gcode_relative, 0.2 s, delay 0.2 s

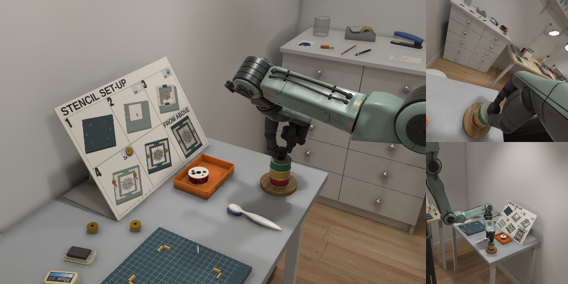R 397 -273 115, 0 0 -100, -73 -68 0, 13, tips 19 34 148, 20 79 150, 9 54 76, -14 52 67. Camera 423 639 658, 14 -85 -50, -99 -17 0

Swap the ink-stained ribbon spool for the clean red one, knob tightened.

G91 G1 X0.0 Y0.0 Z0.0 A0.0 B0.0 C0.0 S15.9
M100 (thumb) 0.0 -0.9 -0.1
M100 (index) -0.2 2.0 0.1
